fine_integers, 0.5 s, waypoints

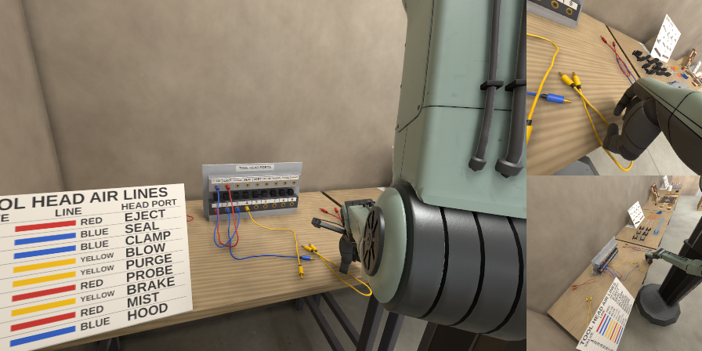R 116 -255 21, 0 0 -100, -8 -100 0, 9, tips 22 36 128, 24 76 131, 8 52 89, -13 48 79. Base. Camera 103 386 491, 41 -85 -32, -89 -45 6
11649,-25521,2137,31381,-1318,11,916,2246,3600,12827,2353,7638,13075,820,5213,8948,-1332,4838,7927,0,0,0

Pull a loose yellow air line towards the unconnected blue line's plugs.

11699,-25579,-321,31374,-1319,10,962,2248,3596,12828,2348,7694,13077,819,5219,8964,-1329,4811,7886,4,0,0
